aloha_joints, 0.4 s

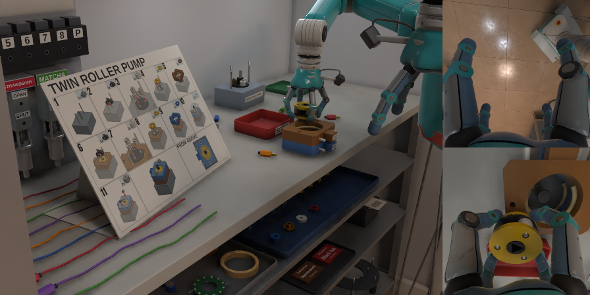R joints 81 92 -84 131 95 -74 56, 342 -354 70, -1 0 -100, 100 -2 -1, 54, tips 0 -33 123, 34 0 123, 0 34 123, -34 0 123. L joints 88 69 -50 105 -72 112 -30, 418 280 265, 0 0 -100, 0 -100 0, 126, tips 0 73 123, 73 0 123, 0 -73 123, -73 0 123. Torso joints 408. Base. Camera 808 845 484, -18 -91 -37, -98 19 1
[1.530, 1.205, -0.866, 1.826, -1.253, 1.952, -0.520, 1.00, 0.000, 0.073, 0.123, 0.073, 0.000, 0.123, 0.000, -0.073, 0.123, -0.073, 0.000, 0.123, 1.407, 1.612, -1.461, 2.280, 1.657, -1.297, 0.974, 0.43, 0.000, -0.033, 0.123, 0.034, 0.000, 0.123, 0.000, 0.034, 0.123, -0.034, 0.000, 0.123, 0.408, 0.000, 0.000, 0.000]

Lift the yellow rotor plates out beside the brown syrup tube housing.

[1.530, 1.204, -0.866, 1.825, -1.254, 1.952, -0.520, 1.00, 0.000, 0.073, 0.123, 0.073, 0.000, 0.123, 0.000, -0.073, 0.123, -0.073, 0.000, 0.123, 1.385, 1.605, -1.470, 2.285, 1.622, -1.275, 0.978, 0.31, 0.000, -0.020, 0.119, 0.015, -0.003, 0.117, -0.001, 0.015, 0.117, -0.014, -0.003, 0.117, 0.408, 0.000, 0.000, 0.000]
